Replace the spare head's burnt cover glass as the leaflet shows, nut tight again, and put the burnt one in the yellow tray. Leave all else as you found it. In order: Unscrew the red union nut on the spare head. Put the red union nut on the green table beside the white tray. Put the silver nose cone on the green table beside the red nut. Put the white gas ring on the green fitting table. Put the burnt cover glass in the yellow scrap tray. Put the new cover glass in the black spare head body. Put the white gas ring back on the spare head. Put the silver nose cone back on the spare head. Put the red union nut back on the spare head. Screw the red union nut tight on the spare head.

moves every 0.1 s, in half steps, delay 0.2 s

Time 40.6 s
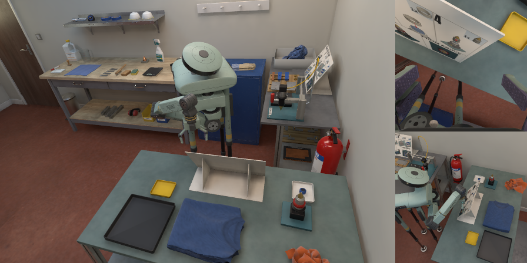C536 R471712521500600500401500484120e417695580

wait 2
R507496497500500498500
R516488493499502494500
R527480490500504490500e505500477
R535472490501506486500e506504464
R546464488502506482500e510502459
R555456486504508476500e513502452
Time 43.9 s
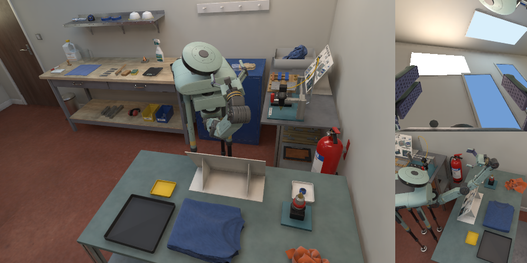C536 R519608507486461591405530499120e506693515

R520506451517466506500
R519506461513472505500
R515506471510478502500
R511504480506486501500
R506502491502492500500
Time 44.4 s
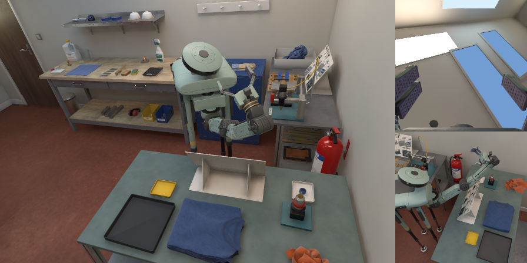C536 R524609495462446575407526473120e520694518

hold
R500500500
hold
hold
hold
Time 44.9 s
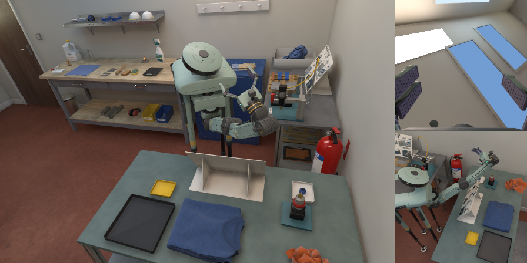C536 R525610493459445572409527468120e523693519

R498500501500498500500
R495498505498490501500
R490498506494482501500
R486498509488474499500
R481498512484466498500
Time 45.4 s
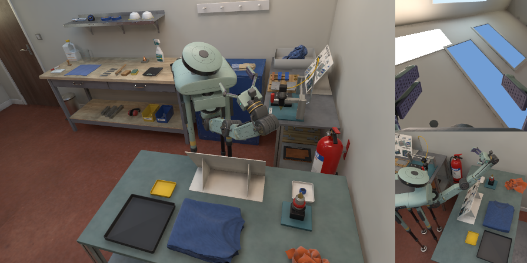C536 R524610493456445571410526464120e522695518

R475500511481458495500
R471506508475452494500
R468510505469446493500e539494519
R466516498463442489500e544498523
R466526488459442484500e541496526
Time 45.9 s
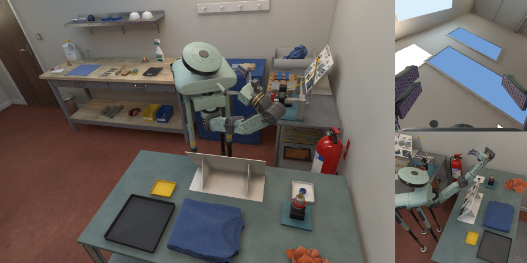C536 R518610496431459559430518431120e528693522

R468536480453442481500e543494527
R472548471449442474500e545496529
R482562461444444466500e548494534
R494572454442450460500e547492538
R507584446441454453500e549494538
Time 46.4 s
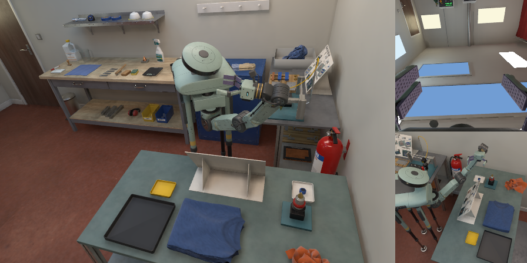C536 R509619491403492525476490403120e539692528

R524596442443460445500e548494542
R545608441447468438500e545494545
R563616443452478433500e544492547
R579620451459486431500e542494547
R596624461466492426500e542496549
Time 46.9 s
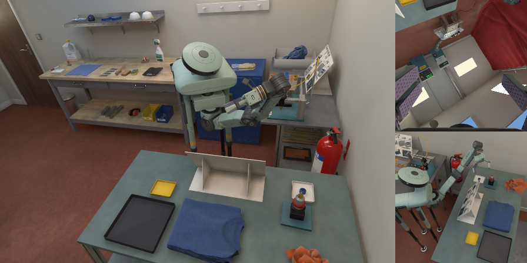C536 R515644476410539483493447416120e552691538

R609626474476500427500e538496550
R622626488484506428500e538496550
R629622502493512433500e533498551
R626612515502516439500e526496547
R623606529507520444500e526498547
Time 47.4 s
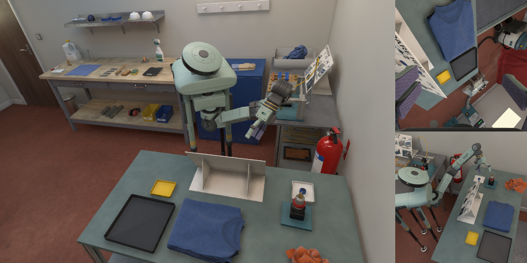C536 R542677469448579467457443430120e563691551

R618598540511520451500e526502547
R614590547516520457500e521500544
R603580551519520463500e516498539
R590568552519520472500e515500534
R574556550520516478500e512498529
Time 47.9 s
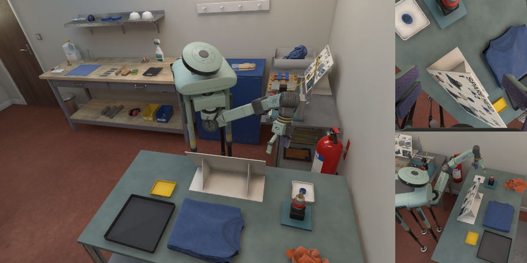C536 R574703478484597482425476438120e570692563

R565548546517514481500e510500527
R549536538513512487500e506498520
R534526529511508490500e503498513
R521514517508504494500e503498507
R508506508e501500502
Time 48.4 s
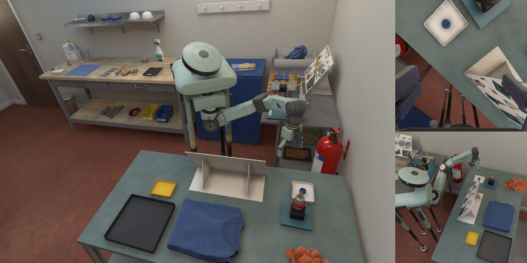C536 R591716490499600497415497447120e573692571

R501502502
R500500500500500500500
hold
R500500500
B504503500
B513509500
